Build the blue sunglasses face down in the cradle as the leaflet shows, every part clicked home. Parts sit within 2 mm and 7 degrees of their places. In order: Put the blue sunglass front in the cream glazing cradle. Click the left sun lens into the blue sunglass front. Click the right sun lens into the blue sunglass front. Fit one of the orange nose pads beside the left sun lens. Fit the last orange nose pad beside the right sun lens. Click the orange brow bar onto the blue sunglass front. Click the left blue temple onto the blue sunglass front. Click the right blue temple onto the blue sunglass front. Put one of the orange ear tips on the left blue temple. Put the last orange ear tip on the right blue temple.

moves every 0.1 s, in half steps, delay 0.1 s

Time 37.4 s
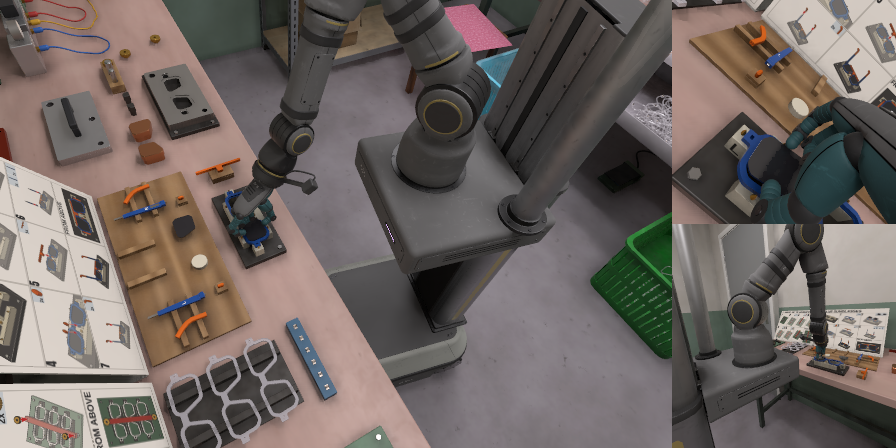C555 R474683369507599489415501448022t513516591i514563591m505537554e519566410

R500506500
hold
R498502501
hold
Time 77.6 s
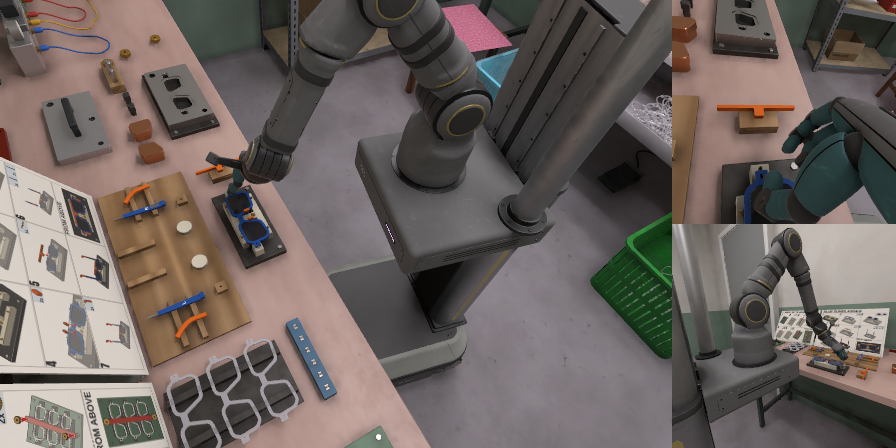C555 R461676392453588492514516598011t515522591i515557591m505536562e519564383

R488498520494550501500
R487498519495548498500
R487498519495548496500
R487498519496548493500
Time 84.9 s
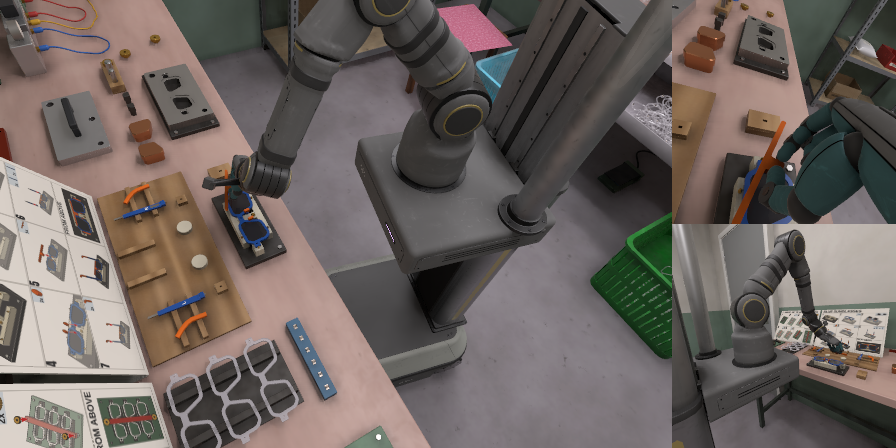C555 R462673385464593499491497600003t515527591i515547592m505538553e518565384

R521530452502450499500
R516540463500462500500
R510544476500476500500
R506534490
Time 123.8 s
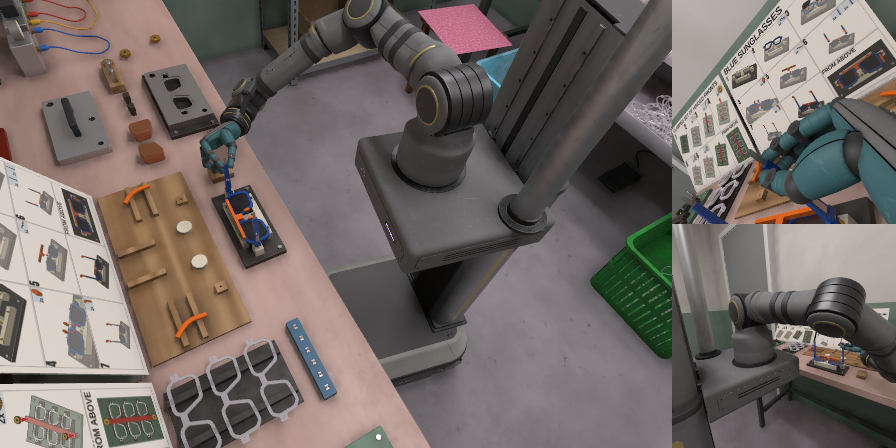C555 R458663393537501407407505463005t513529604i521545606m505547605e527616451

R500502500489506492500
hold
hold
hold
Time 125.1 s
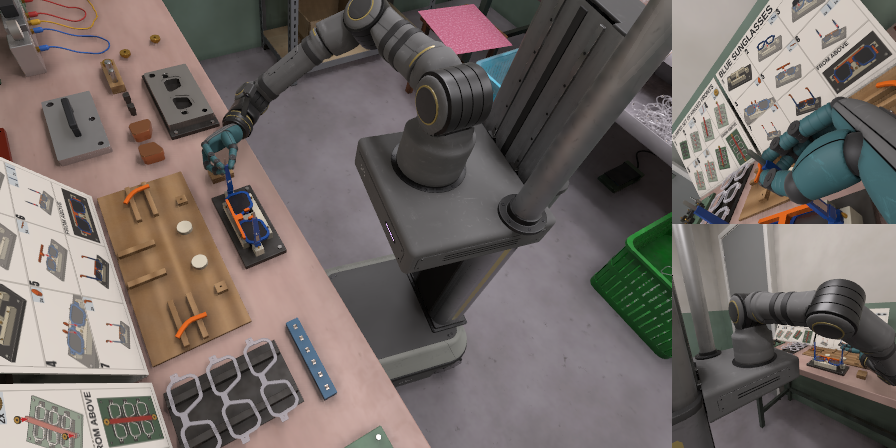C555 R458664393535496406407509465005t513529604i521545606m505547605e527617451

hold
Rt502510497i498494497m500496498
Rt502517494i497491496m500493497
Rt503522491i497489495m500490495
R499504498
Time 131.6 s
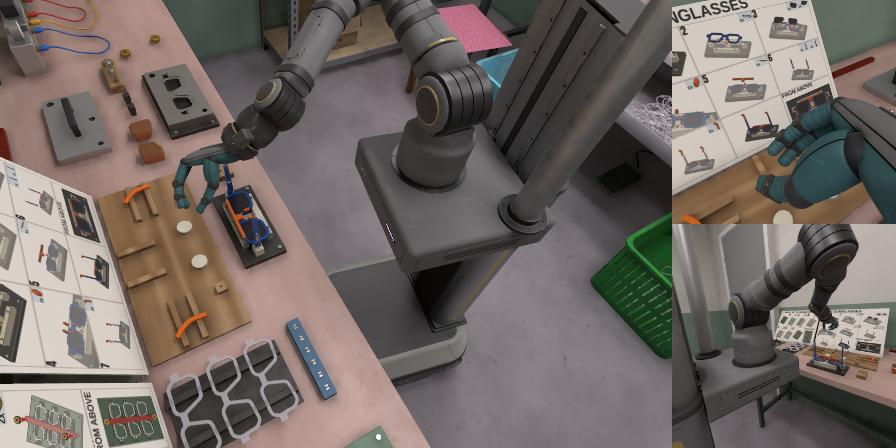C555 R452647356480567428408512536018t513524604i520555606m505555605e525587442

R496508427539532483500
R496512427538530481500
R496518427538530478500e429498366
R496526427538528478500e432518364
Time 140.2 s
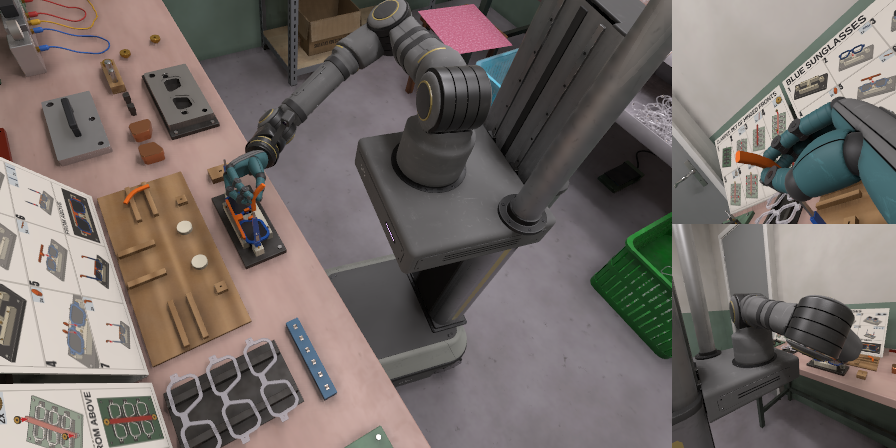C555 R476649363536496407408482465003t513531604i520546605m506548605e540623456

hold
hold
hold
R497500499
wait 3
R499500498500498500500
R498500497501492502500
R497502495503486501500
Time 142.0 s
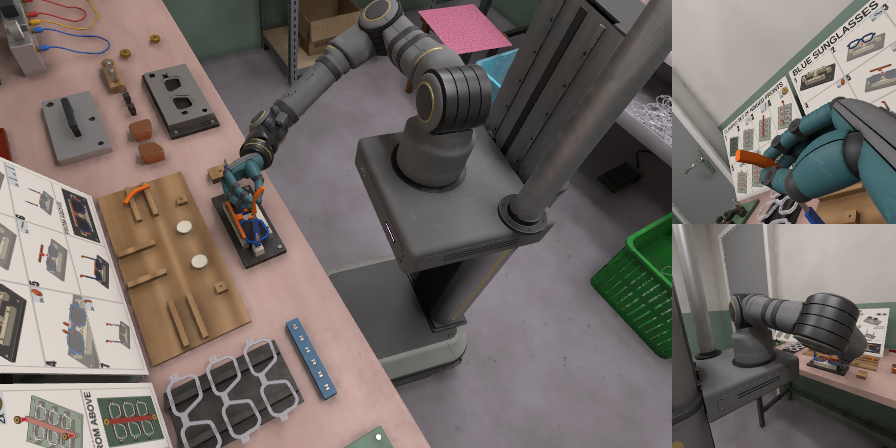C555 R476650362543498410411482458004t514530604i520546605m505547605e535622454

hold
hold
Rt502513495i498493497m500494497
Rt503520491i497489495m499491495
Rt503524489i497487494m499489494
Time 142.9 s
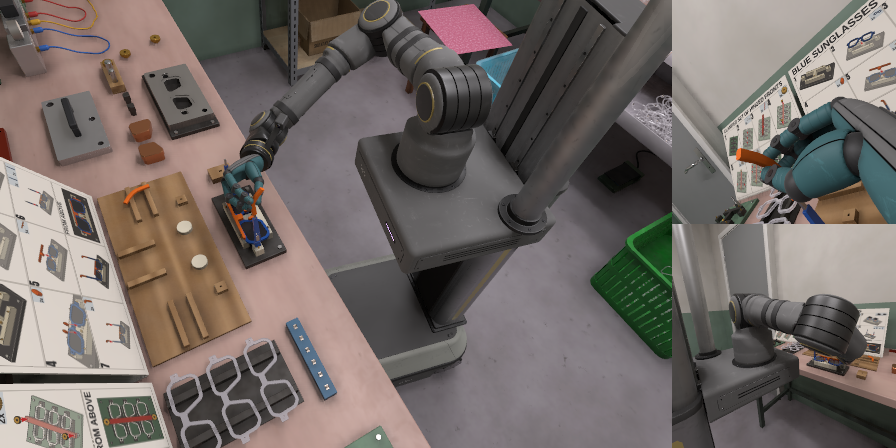C555 R476651362543498410411482458002t514531604i521546605m504547605e535623454

R500514500
R500514500499502503500
R500512500499500503500
R500514500499500503500
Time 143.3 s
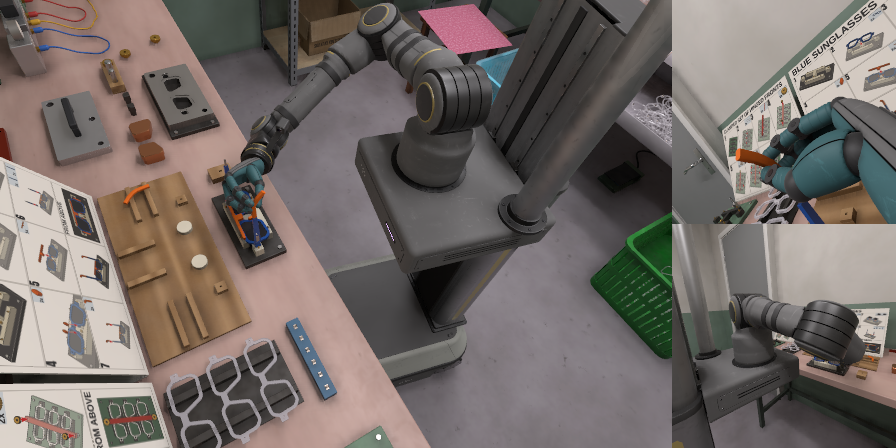C555 R476653362542498409411480459002t514532604i521546605m504547605e535625454

R497516499499500503500
R497516499499502503500
hold
Rt501522490i495486494
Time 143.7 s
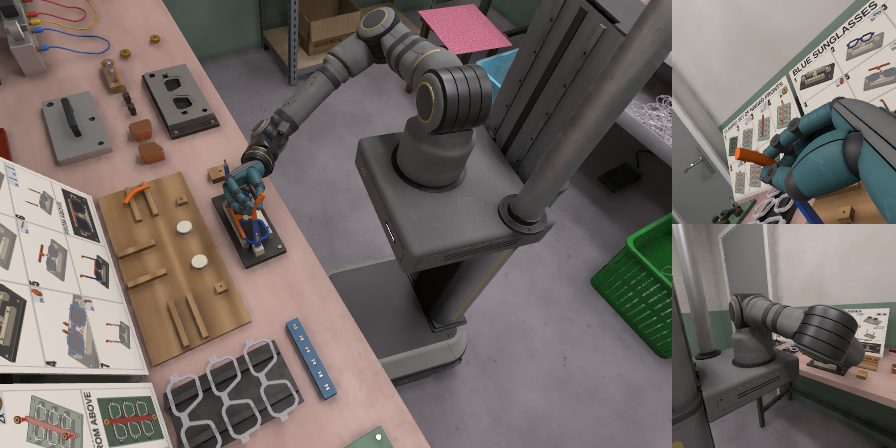C555 R476655362542498409411478459002t515532604i521547605m505547605e535627453

hold
hold
R498502501t499511496i501491497m500494498
R498500501t500499500i502498499m500499500
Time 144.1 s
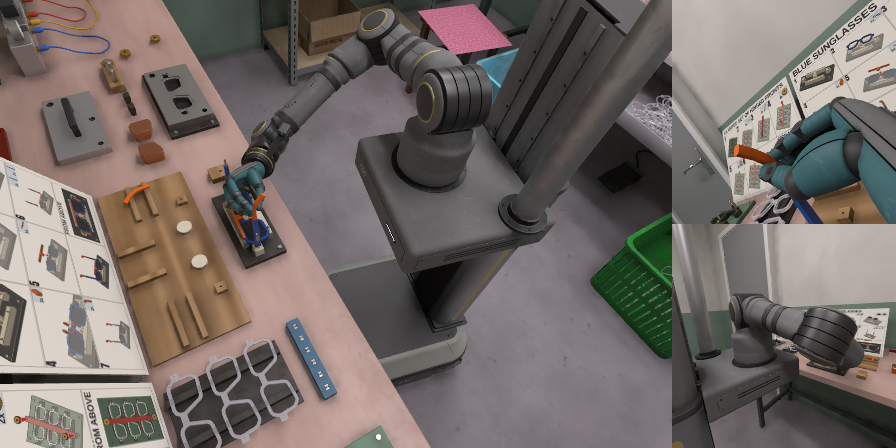C555 R476655362542497409411477460002t516532603i517548606m505547605e535627453

Ri502500500m500501500
Rt500499500i501502500m500502500
Rt499499500i501502500
Rt499498500i501503500m500503500
Rt498493500i500506500m500506500
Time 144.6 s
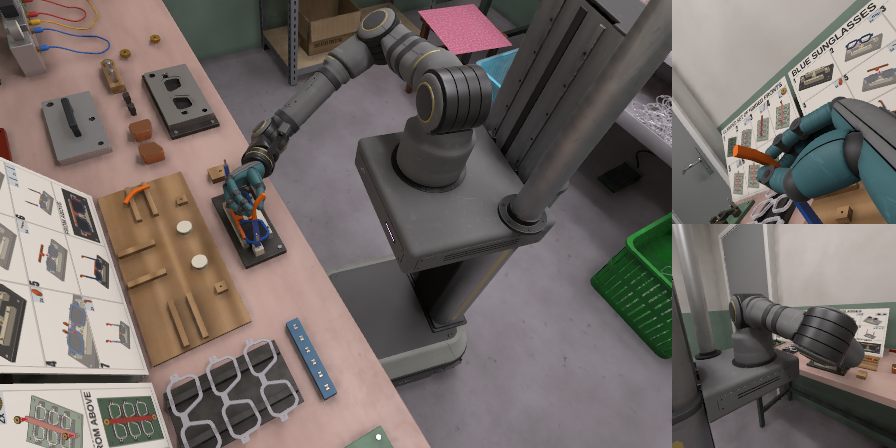C555 R476655362542498409411478460007t516530604i520550606m505549605e535627453

hold
Rt498496501
Rm501502500
R498498501i500499500m501500500
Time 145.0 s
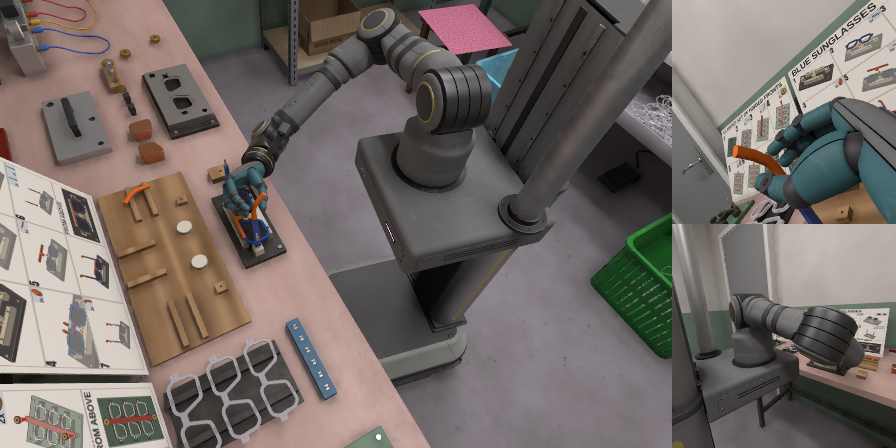C555 R476655362542498409411478460019t514523604i520556606m505555605e535627453

R490488519502500499500t499501500
R480474539506498499500
R468440550518496495500
R459412549530494492500
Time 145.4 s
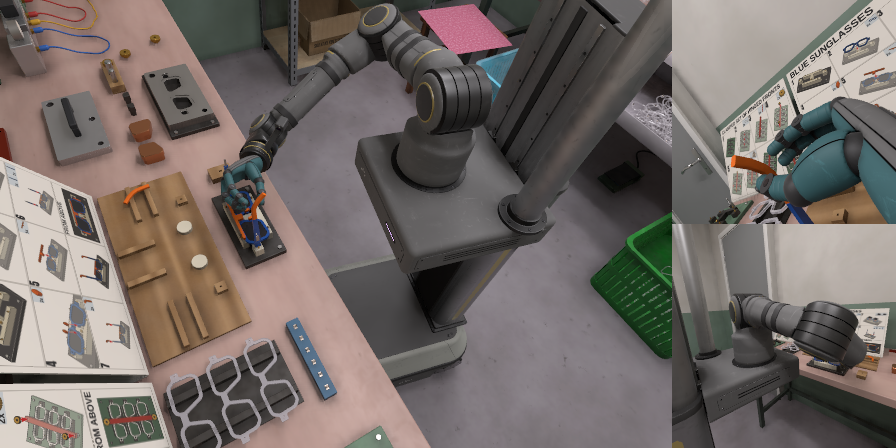C555 R474653366542499409411479459018t513524605i520554606m506555605e535625454

R440404545540494489500
R423414539547496490500
R410434537551498492500
R406452532553500496500
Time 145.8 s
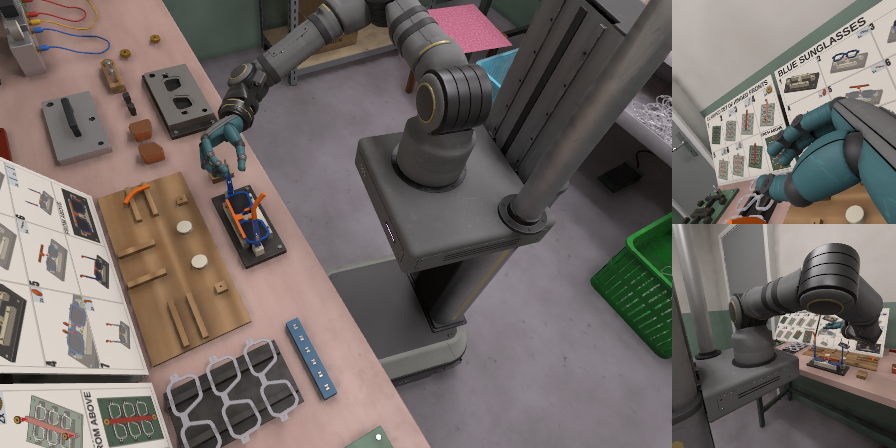C555 R465640373545516412412493453018t513524605i520554606m506555605e533605453

R409468530552504498500
R413478528551508501500
R419484527549512502500
R425488526549516505500
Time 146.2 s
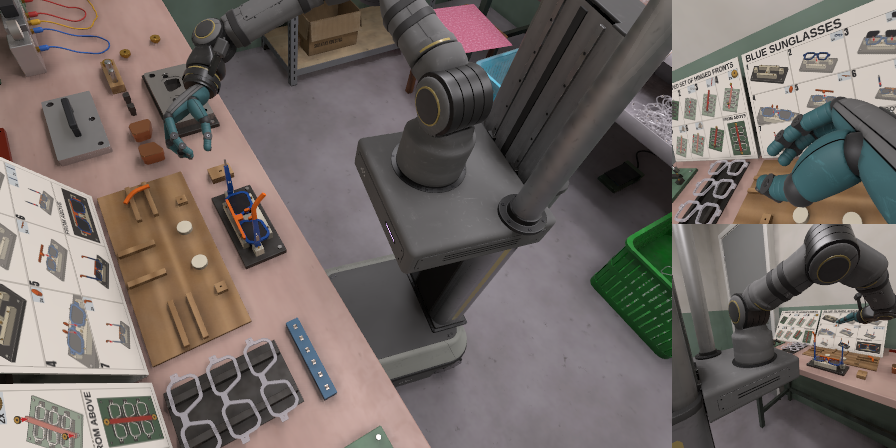C555 R452636378545537418411506454018t513524605i520554606m506555605e525591444

R431490525549520505500
R436492525547524506500
R439498523545528507500
R443502521542530506500
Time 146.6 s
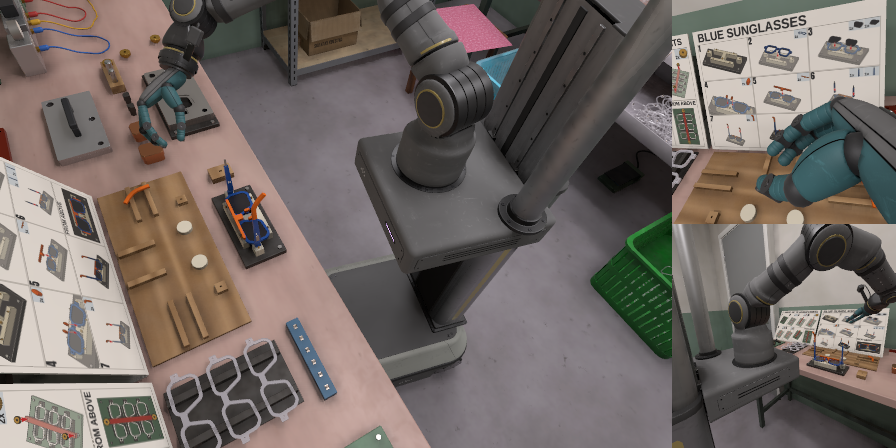C555 R440635383535560428407516468018t513524605i520554606m506555605e521582436

R446506519542532506500
R450510517540534505500
R453516515538536506500
R455520514537538504500
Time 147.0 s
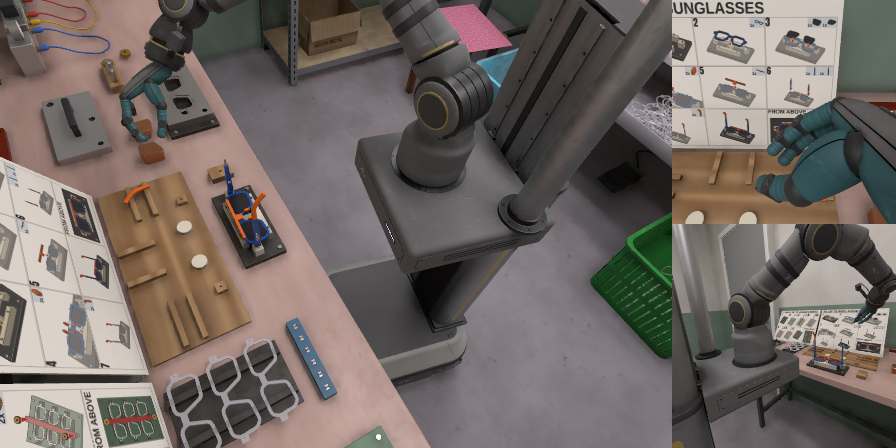C555 R431637386522576439402518488018t513524605i520554606m506555605e520575428

R458524515537540504500
R461528513534542504500
R465532511534542504500
R466536510533542502500
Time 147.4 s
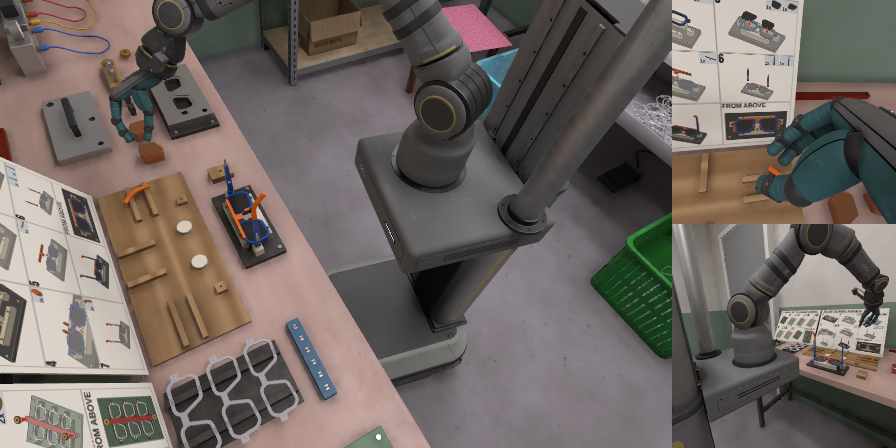C555 R424642389508587451402517513018t513524605i520554606m506555605e519569418

R470540508532542500500
R472544507532542500500
R476548507531544498500
R478552506531544498500
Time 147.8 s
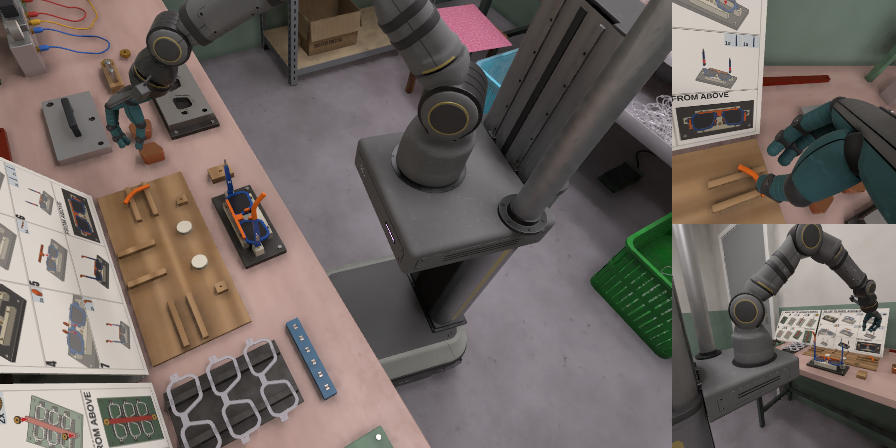C555 R419649391499594466408513537018t513524605i520554606m506555605e515567405

R478556506531544498500
R478560506530544497500
R478562506530544497500
R477566504529546495500
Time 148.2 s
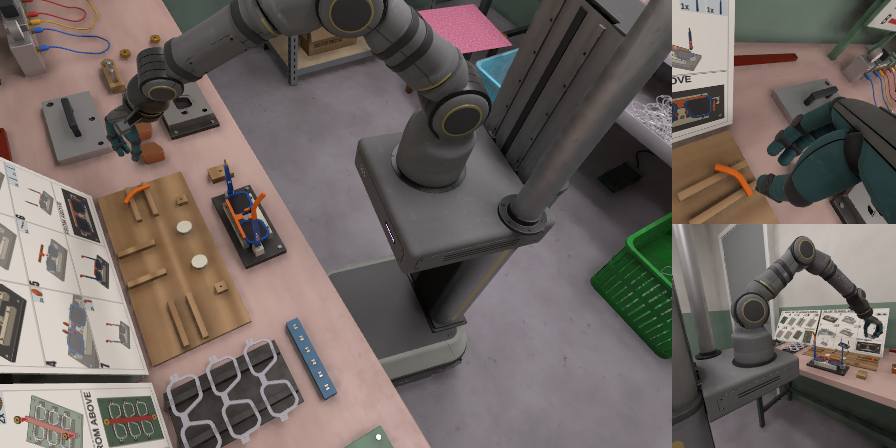C555 R415658392495598481420507559018t513524605i520554606m506555605e510571388

R477572504531546494500
R477576504528544493500
R482576505524536493500
R489570504519526496500
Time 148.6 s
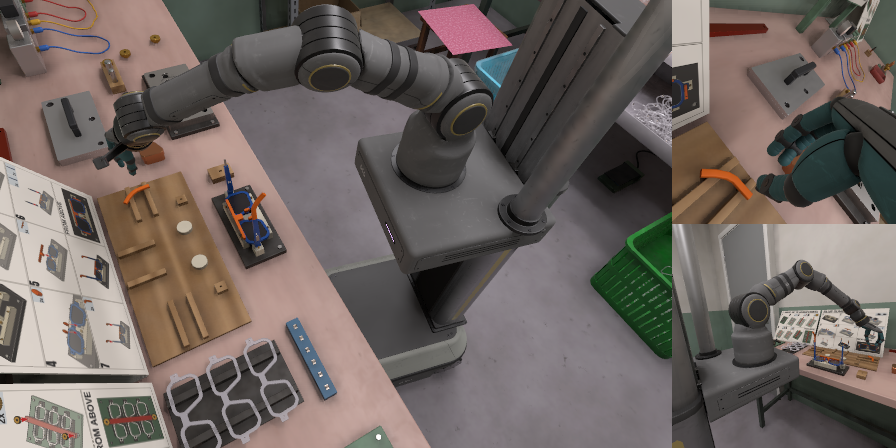C555 R412667393495600496434500575018t513524605i520554606m506555605e503585376

R495550503
R498528501506508499500
hold
hold
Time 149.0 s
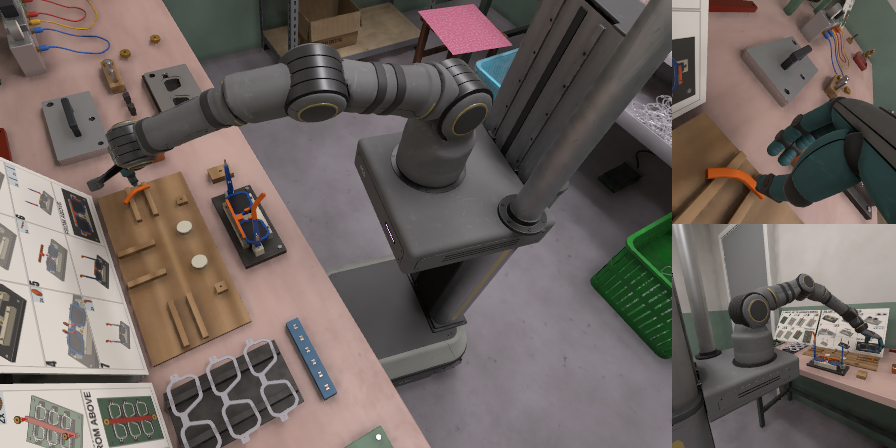C555 R410676394497600504443495582018t513524605i520554606m506555605e499596372

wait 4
R499500503
R500500504
hold
hold
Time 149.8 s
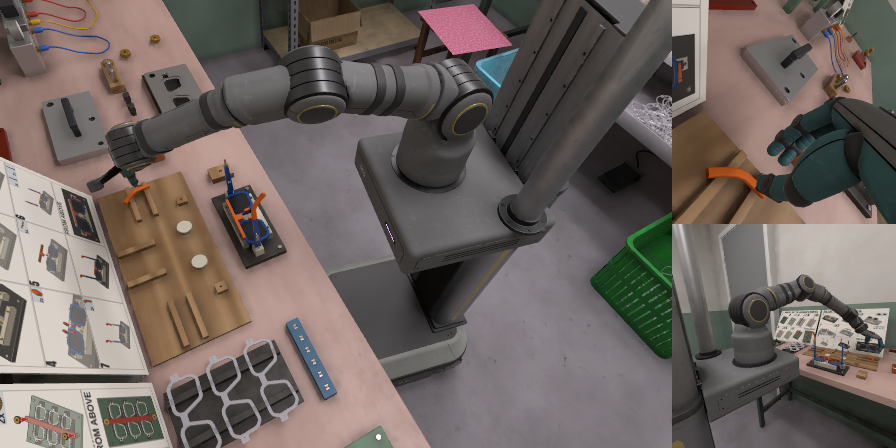C555 R410676394497600504444495582018t513524605i520554606m506555605e499597372

R501498502
hold
R500498500
hold
R500508500
R499524503
R499538503
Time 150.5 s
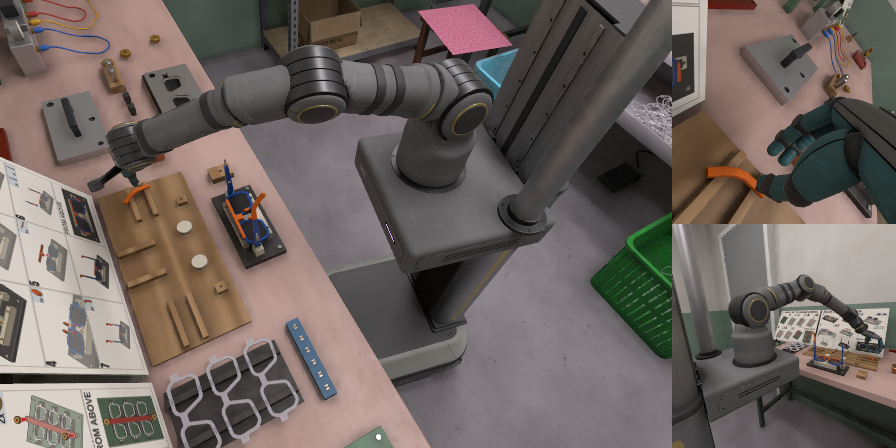C555 R410677394497600504444495582018t513524605i520554606m506555605e499597372

R498544505
R499544503
R499538503
R499528503
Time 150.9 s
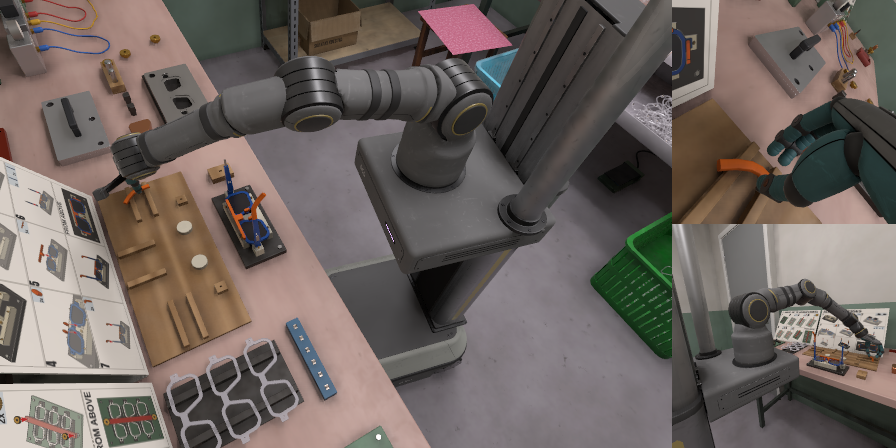C555 R410683394498600504444495582018t513524605i520554606m506555605e498601372

R499520503
R499512503
hold
hold
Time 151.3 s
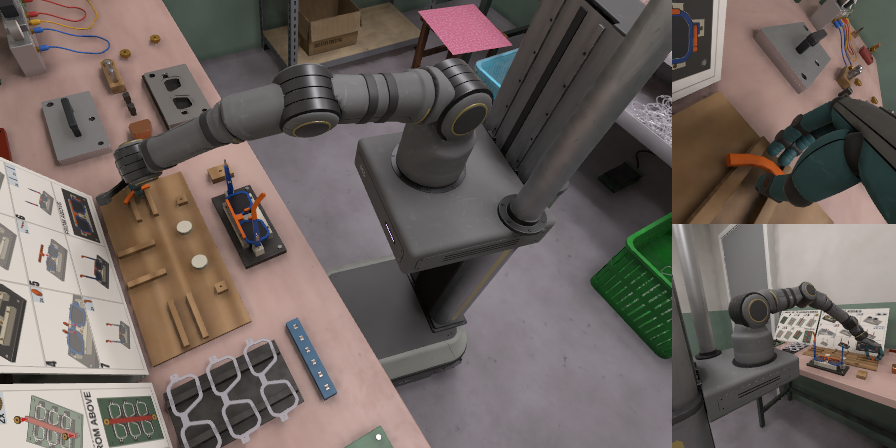C555 R410687395497600504444495582018t513524605i520554606m506555605e497604372

hold
R500500500i500501499
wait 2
Rt500506500i500496500m500495500
Ri500497501
Rt500506500i500496501m500494500
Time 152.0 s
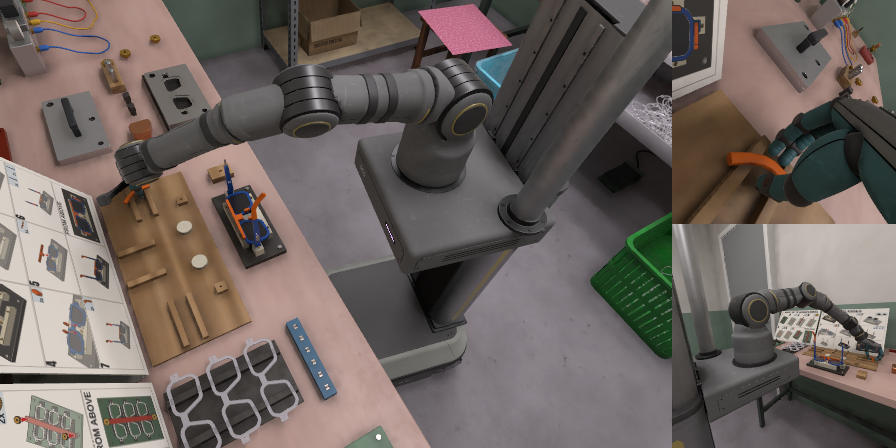C555 R410687395497600504444495582016t513525605i520554605m506554605e497604372

Rt500506500i500495500m500494500
Rt500505500i500494500m500494500
Rt500501499i500493499m500499499
Rt500505498i500497499m499498498
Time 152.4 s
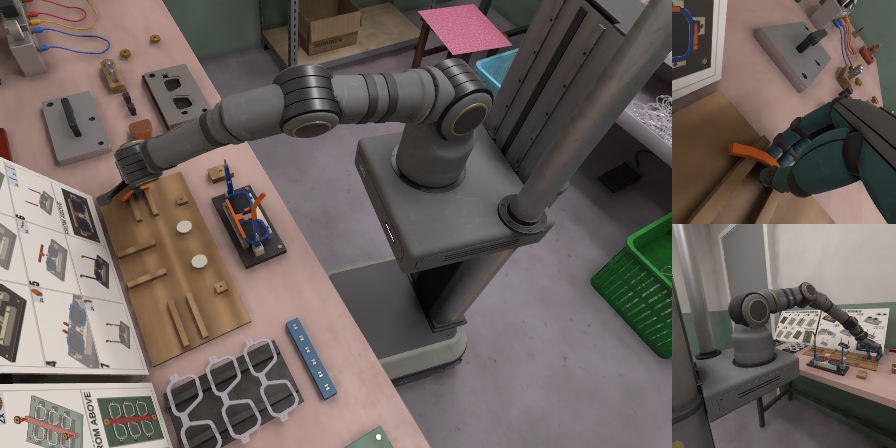C555 R410687395497600504444495582006t513531605i520550606m506549606e497604372

Rt501510496i499497498m499496497
Rt501514495i499497498m499494497
Ri499496498
hold
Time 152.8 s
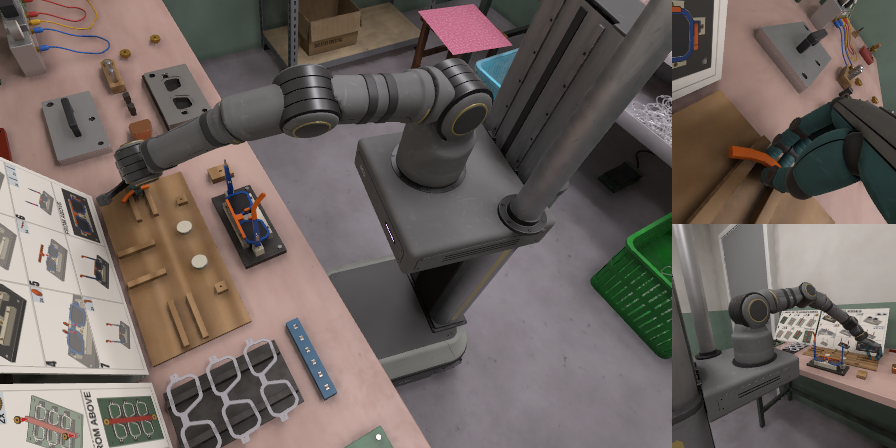C555 R410687395497600504444495582004t513532604i520548605m505548605e497604372

Rt501511496i499495498
hold
hold
R501482502498498501500
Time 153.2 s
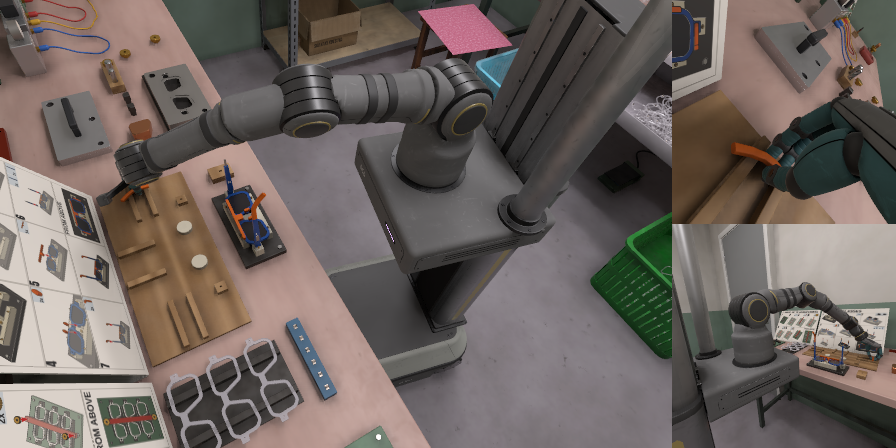C555 R410687395497600504444495582003t513533604i520548605m505548605e497604372

R503462501496498500500t501507498i499497499m500496499
R508434502486490499500
R514414504476482498500
R517406506466474496500t501509497i500496499m500496498
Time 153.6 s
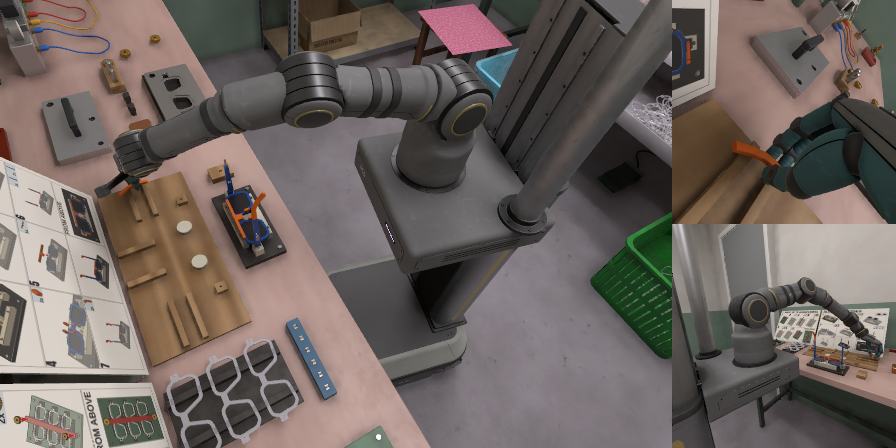C555 R410681395497600500441498581003t513532604i519548605m505547605e498599373

R520404507461470497500t501510497i500495499m500495498
R519410505459470496500t501511496i499495498
R519416505457470497500
R516424505455472498500i499495498
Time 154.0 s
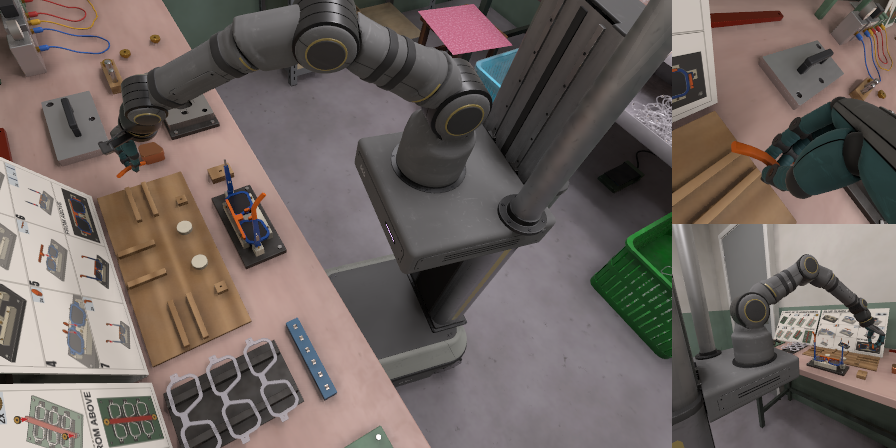C555 R414667395501598480430515570002t513533604i520548605m506547605e503582383

R517430506454472500500m499495497
R519438505453474501500
R522442506454476503500
R524448505452476504500
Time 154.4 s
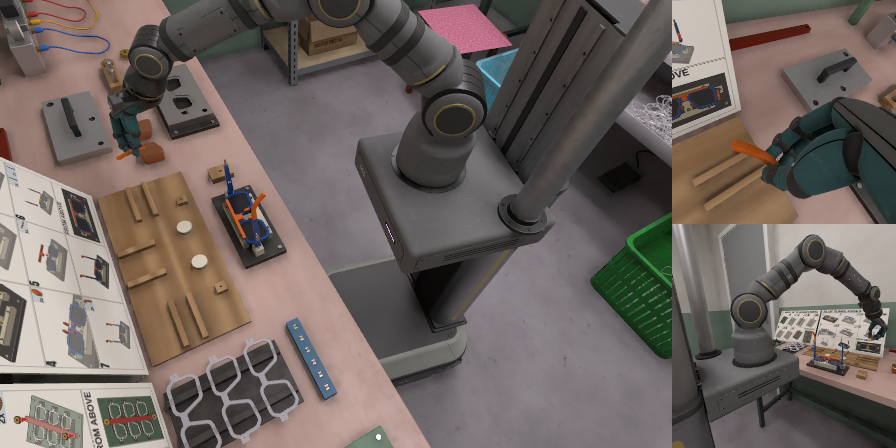C555 R417656395505590458421530554002t513533604i520548605m505547605e507574399

R525452504451476507500e532498597
R528456505450478510500
R531460506451478511500
R534466504452480513500
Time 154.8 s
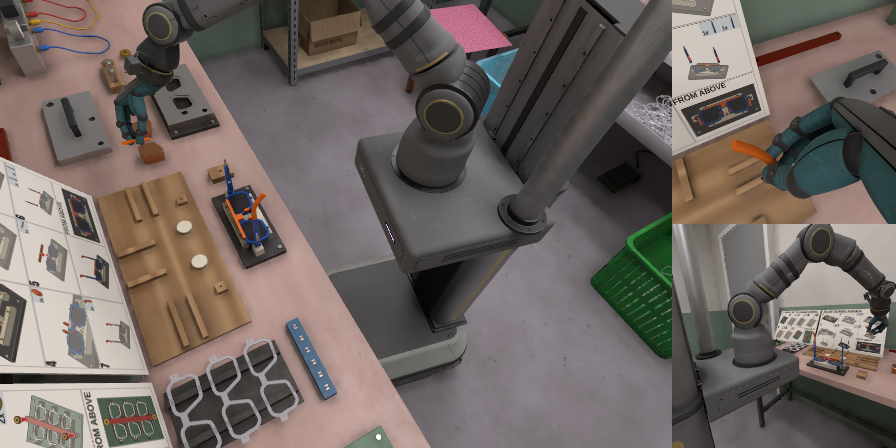C555 R420649395508579440415537537002t513533604i520549605m505547605e512573413

R537472504452480513500
R540478502452480516500
R543482503453480518500
R545486502453480519500
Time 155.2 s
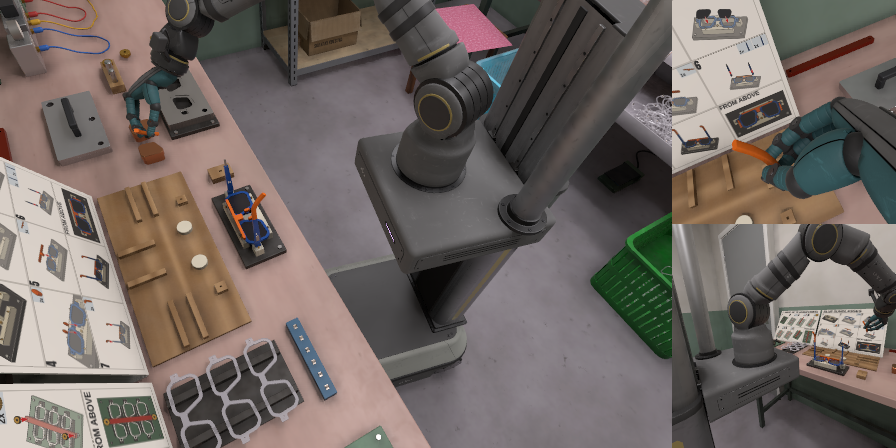C555 R427644394511561421408537516002t513533604i520548605m505547605e518575425

R547492501453480519500
R548496500454478521500
R548500500454478521500
R550502499455480523500
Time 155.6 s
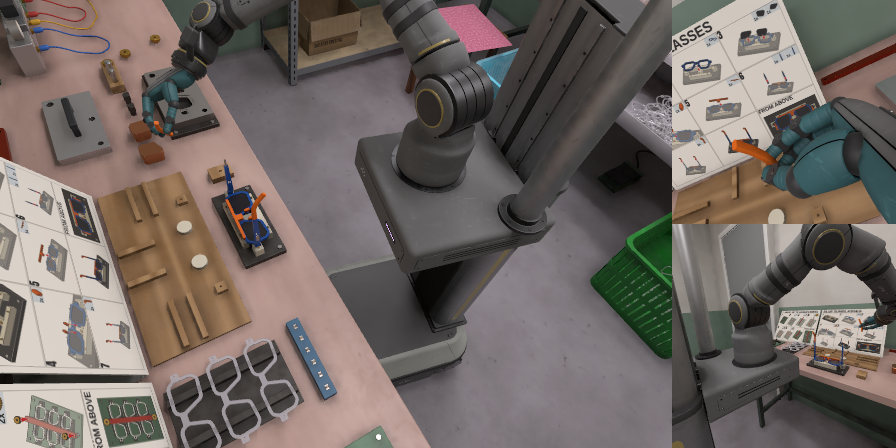C555 R435642394515542410404528497002t513533604i520549605m505547605e523582438

R553504500458480524500
R555504499458480524500
R559506499459478525500
R563510497459478525500
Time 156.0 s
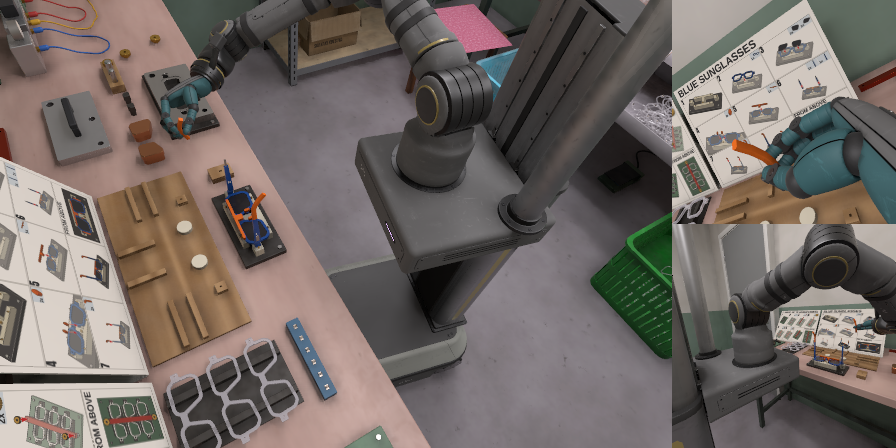C555 R442642394520525405403516483002t513533604i520549605m505547605e528593447

R565514498459478525500
R564522496459478525500
R562532495464478525500
R546542497472482520500
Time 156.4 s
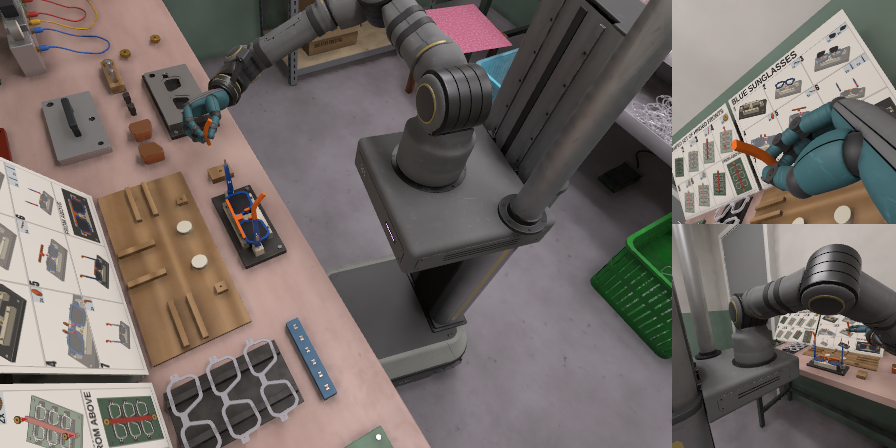C555 R453643393530507405405497470002t513533604i520548605m505547605e531605452

R530546497482488513500
R514536497490492506500
hold
R502508499
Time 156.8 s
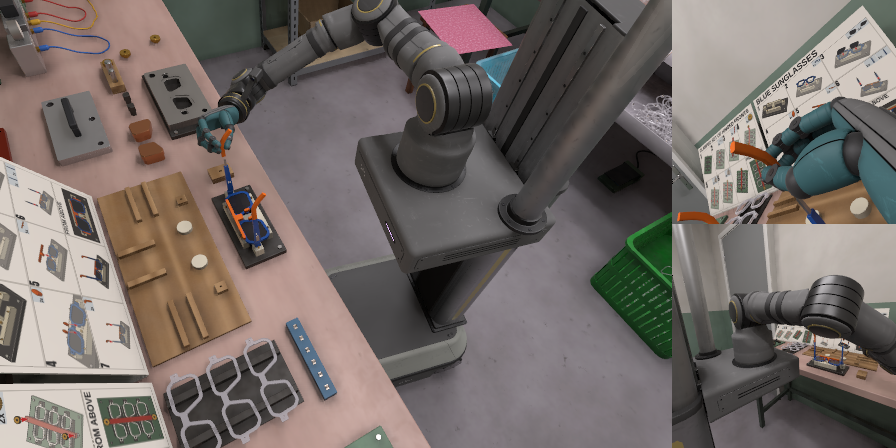C555 R459650393537498407408484464003t513532604i520549605m505548605e531616453

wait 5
R499500498
hold
hold
R499500498501498502500
R498502497499492503500i498493498
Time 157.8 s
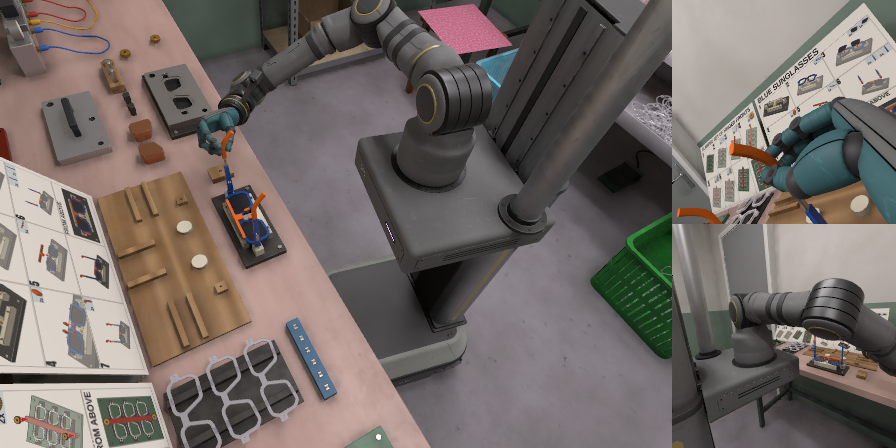C555 R459651393538498407408483463003t513532604i520549605m505548605e530617452

R498504497497488504500
R496506497
R497506499
R500506500
